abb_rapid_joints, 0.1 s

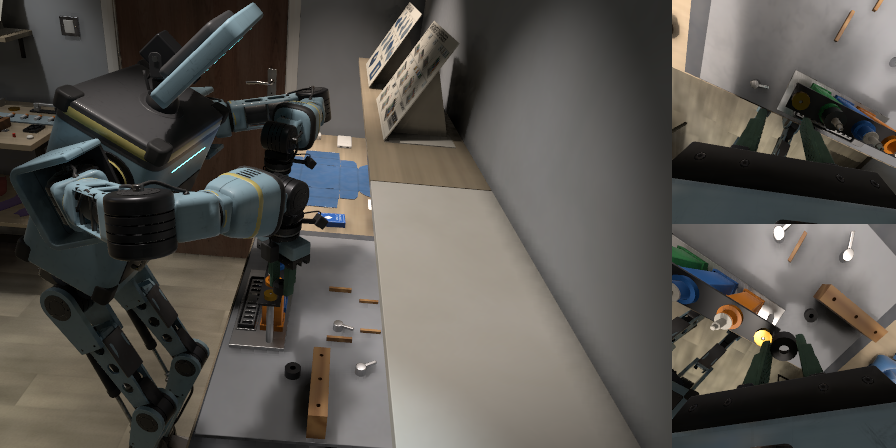R joints 136 42 -109 115 -77 80 11, 442 -181 194, 0 0 -100, 85 -53 0, 33. L joints 123 33 -89 129 101 -92 -60, 339 110 205, -2 6 -100, 39 -92 -6, 47. Torso joints 431. Base. Camera 692 -1065 831, -15 87 -47, 97 21 8
T_ROB_R: MoveAbsJ [135.6,42.3,-109.1,115.3,-77.3,79.6,11.5], vmax, fine, tool0;
T_ROB_R: g_MoveTo 33.3;
T_ROB_L: MoveAbsJ [123.5,32.6,-89.4,129.4,101.1,-92.5,-60.0], vmax, fine, tool0;
T_ROB_L: g_MoveTo 47.3;
Set_torso [431.0];
Set_base [0.0,0.0,0.0];

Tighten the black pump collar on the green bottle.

T_ROB_R: MoveAbsJ [135.8,39.3,-105.6,116.5,-75.3,81.4,0.0], vmax, fine, tool0;
T_ROB_R: g_MoveTo 0.1;
T_ROB_L: MoveAbsJ [123.2,36.1,-92.0,133.3,99.9,-91.2,-42.1], vmax, fine, tool0;
Set_base [-0.2,-0.1,0.0];
